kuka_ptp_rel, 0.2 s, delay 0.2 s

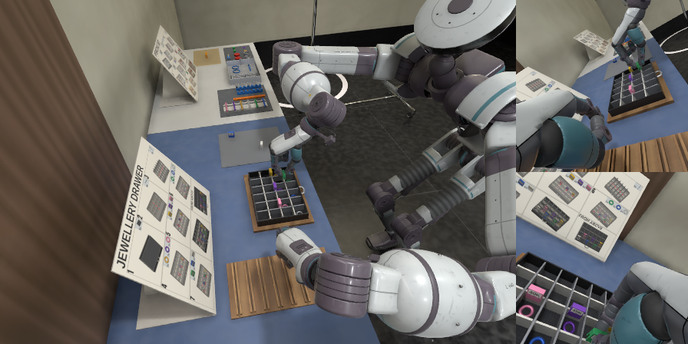R joints 129 27 -87 116 56 -102 102, 708 27 63, 4 -1 -100, 95 -30 4, 0, tips 21 46 153, 24 70 155, 9 55 79. L joints 99 52 -37 76 107 -89 -56, 816 373 91, 6 -20 -98, -24 95 -20, 0, tips 45 -96 117, 40 -136 150, 7 -50 80. Torso joints 281. Base. Camera 966 719 742, -17 -71 -68, -96 28 -5

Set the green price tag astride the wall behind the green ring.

R: PTP_REL {A1 -0.25, A2 0.11, A3 -0.18, A4 0.16, A5 -0.37, A6 0.40, A7 -0.26}
R: GRIP(0.4)
